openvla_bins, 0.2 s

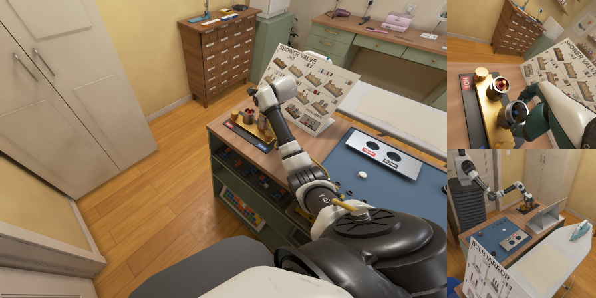R 187 -152 803, -1 63 78, 10 -77 62, 45, tips 14 13 124, 24 74 125, 7 73 125, -10 43 56, -22 41 51. Base. Head -25 50. Camera 643, 0 -63 -77

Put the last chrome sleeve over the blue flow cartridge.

128 135 136 128 128 128 82 128 128 128 128 128 128 128 128 128 128 128 128 128 128 128 128 128 128 128 128
